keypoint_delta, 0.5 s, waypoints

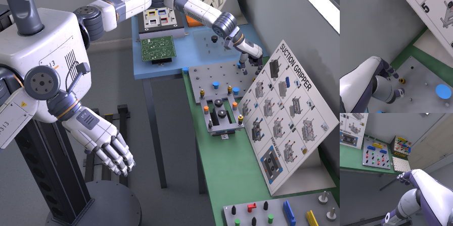R -203 626 605, 0 100 0, 89 0 -45, 96, tips 15 -12 123, 21 106 124, 4 106 125, -13 107 122, -28 104 102. L 233 871 1246, -1 100 -1, -99 -1 15, 15, tips 15 -26 125, 15 -69 126, 7 -43 74, -10 -40 66, -22 -39 59. Base. Camera 1754, -6 64 76, 100 10 0

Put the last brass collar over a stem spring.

R499500500i500500500m500500500r500500500 L514510500506500500497500501t500500500i500500500m500500500l500500500 B500500500
